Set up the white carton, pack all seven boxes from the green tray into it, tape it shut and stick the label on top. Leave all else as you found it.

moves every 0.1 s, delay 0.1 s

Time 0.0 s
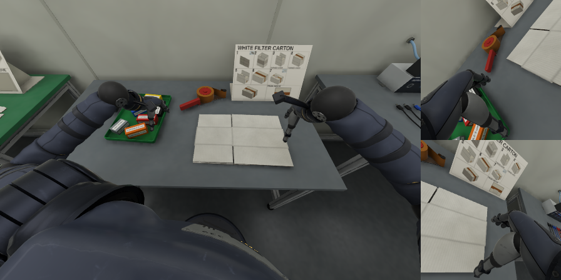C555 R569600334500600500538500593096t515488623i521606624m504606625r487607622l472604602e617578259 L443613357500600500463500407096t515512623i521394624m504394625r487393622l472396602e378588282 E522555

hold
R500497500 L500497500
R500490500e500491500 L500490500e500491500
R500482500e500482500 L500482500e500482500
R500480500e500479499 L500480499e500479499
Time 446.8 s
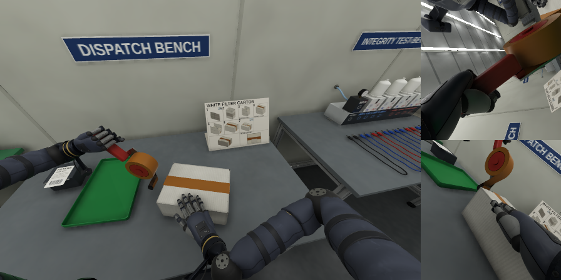C542 R482647297479592534452460578030t555604574i527644597m505654602r483645597l460623585e577600293 L415582355563492578428533561000t535436603i519465573m506466571r491470567l480470565e363559264 E507541

Ri499495505r500495505
R502508499r500496504 L498499501499500499500i501490482
R503494501m501486513 L489495503498500494500t497487491m499491486
R505478503e504483510 L478491504497500488500
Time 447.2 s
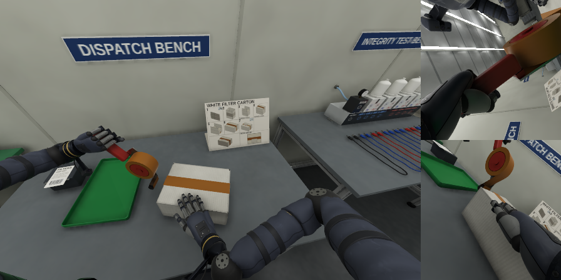C542 R482646297480592533452461579029t555604574i527643598m505653603r483644598l460623585e578599294 L414582355562491578429534561000t535436602i519465573m505466571r491470567l480470565e363559264 E507541

R511469508i500498502r500499501e511475511 L474490504497500485500
R517467512i500503497m499498502r500502498e520473508 L474490504498500485500
R521468514i500504496m499507494r500503497e525472504 L475489504498500485500
R521471513i500504496m499509492e526472502 L478490504497499486500t497487491
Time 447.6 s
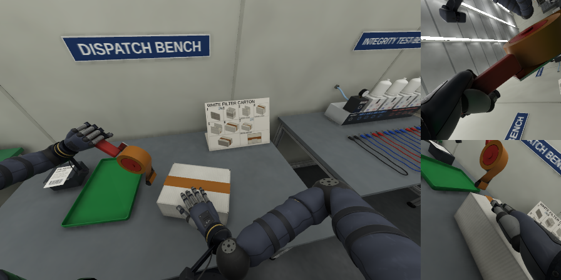C542 R488633301482594530451465580022t555604574i526641600m505641614r483642600l460623585e586588297 L402577357559481578438550560000t535436602i519465573m505466571r491470567l480470565e365560268 E507541

R513482508m499509491r500502498 L486494502498499491500
Rm500507493 Lt497486490
L499499500499500498500i502490481
hold
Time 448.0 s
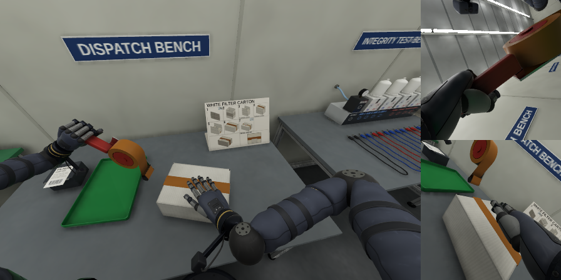C542 R492627304482594529451466580029t555604574i526644597m504653603r483644598l460623585e590583297 L397575358557476579443557559000t535436602i519465573m505466571r491470567l480470565e365561269 E507541

Ll498489481
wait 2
Lt498487490
R499501500
Ll497490481
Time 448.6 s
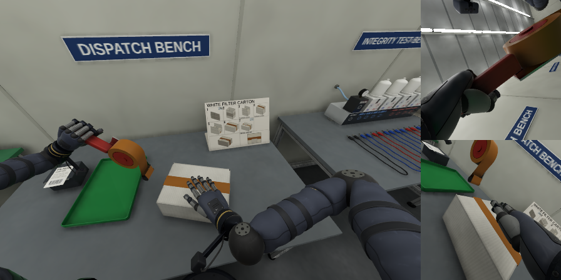C542 R492627304483594529451466580030t555604574i526644597m505654602r483644598l460623585e589584297 L397575358557476579443557559000t535435602i520465573m505466571r491470567l480470565e365561269 E507541

L501499499499500498500
R501500499 Lt497487492
hold
Rt504498501i500499501m500499500 Lt497488492
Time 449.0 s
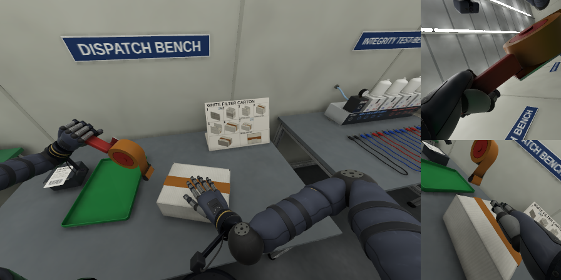C542 R492627304483594529451466580030t555604574i526644597m505654602r483644598l460623585e589584297 L397575358557476579443558559000t536435602i520465573m505466571r491470567l480470565e365561269 E507541

Rt524479509i498496504m500497502r500500501
Rt530447526i497492507m499493504r501496503l502500500
Rt508415537i496489508m499483506r503492505l505501499 Lt498488491
Rt464400531i497492505m500482503r504492504l507502498
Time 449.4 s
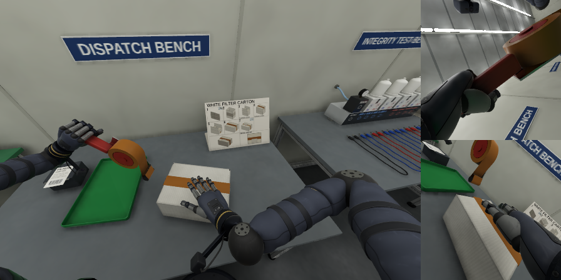C542 R492627303483594529451466580057t583570592i524637603m504647606r483641600l461623585e589584297 L397575358557476579443558559000t536435602i520465573m505466571r491470567l480470565e365561269 E507541

Rt432413508i498495503m500490500r503492503l507502498
Rt447449494m500495499 Lr498488482
Rt472475488r501497501 Lt497488492i501490480m500491486
Rt492492492
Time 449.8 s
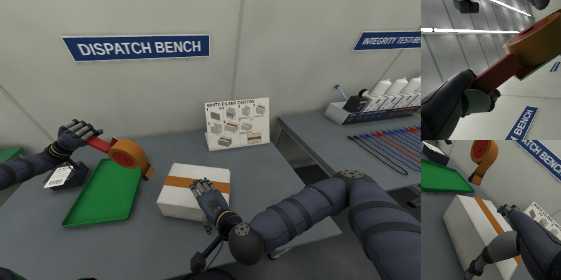C542 R492627303483594529451466580096t521469613i521630607m504631608r487632604l468625583e589584297 L397575358557476579443558559000t536435601i520465573m505466571r491470567l480470565e365561269 E507541

Rt495496496 Lt498489493
Rt498499498
Lm499491486
Le500504498
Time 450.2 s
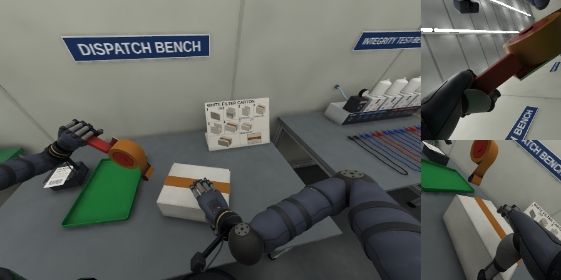C542 R492627304483594529451466580096t515464607i521630607m504630608r488631605l469625583e589584297 L397575358557476579443558559000t536435602i520465573m506466571r491470567l480470565e365561269 E507541

hold
L500499500e500505496
Lt497489493e499506497
hold
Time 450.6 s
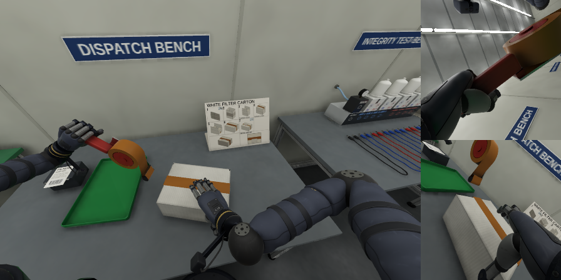C542 R492627304483594529451466580096t515464606i521630607m504630608r488631605l469625583e589584297 L397575358557476579443558559000t536435602i520465573m506466571r491470567l480470565e365563268 E507541

Le500506497
R501498502t500504504i500495504m500496504r500495504l501497504 L504500500497501499500l497490480
R504492507499500500500t500503503i500496503m500499501 L512504500492506499500
R506486512498501499500t501500500i500498501m500499501r500498501l500499501 L520504502489511498500
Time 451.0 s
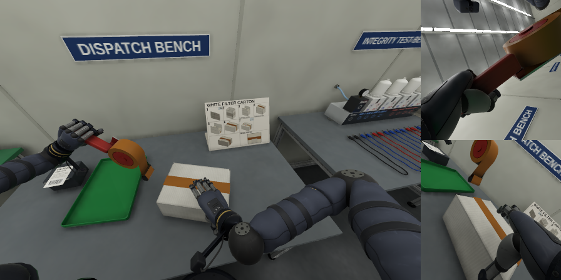C542 R492626304483594529451466580096t515466608i521628609m504628610r488629607l470624585e591582297 L398576358558478578444559558000t536435602i520465573m506466571r491470567l480470565e365565268 E507541

R508485515497501499500t500501500i500498501m500499500r500499501l500499501 L524507503487513499500
R508485515497501499500t500508505i499494503m500496502l500499501e509479501 L524507503486512499500
R507484515498502499500t500502502i500499501m500498502r500499501e507478502 L524507503485511500500
R507484515498502499500t500504503i500499501m500499501 L525507502485511501500r497489482
